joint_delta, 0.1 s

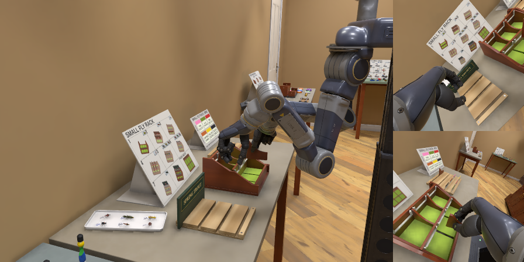R joints -86 49 45 62 -76 -112 130, 379 96 163, 35 -4 -94, 1 -100 4, 0, tips 15 38 125, 25 52 126, 7 54 125, -10 42 56, -22 41 51. L joints 46 21 5 113 34 -112 -45, 376 394 219, 0 0 -100, -97 24 0, 24, tips 15 -27 124, 23 -66 126, 7 -66 125, -10 -40 66, -22 -39 59. Torso joints 721. Base. Camera 112 1344 576, 37 -89 -26, -93 -38 0

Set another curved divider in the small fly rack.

R527498522426508552556499t504522491i496489495m499490495r500500500l501500500 L500498500500500501499501t500501500i499499500r500500499l500500500 T501
